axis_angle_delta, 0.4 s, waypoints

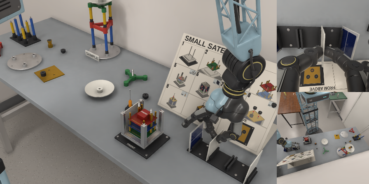R 411 -562 98, 3 9 -100, 30 95 10, 0, tips 0 -10 175, 30 101 174, 0 10 177, -30 103 173. Base. Camera -328 -623 774, 74 33 -59, 41 -91 0

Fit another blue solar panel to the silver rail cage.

position: -0.1 0.1 2.8; gripper: 0.0; thumb: 0.0 1.7 -0.9; index: 0.0 -0.6 0.3; middle: 0.0 -2.8 -1.5; ring: 0.0 0.5 -0.3
base: 0.0 0.0 0.0
